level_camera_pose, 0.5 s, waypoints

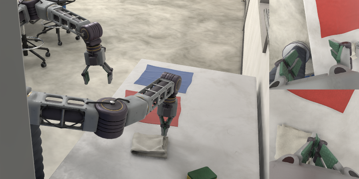R 174 842 1267, -1 100 0, 99 1 -10, 0. L -128 699 1433, 14 99 -1, 98 -14 -11, 95. Camera 889, 2 46 89, 100 -5 0
R543711567499600500599501490000 L468675608514599499598486489095

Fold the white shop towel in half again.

R546717566499600500599501490000
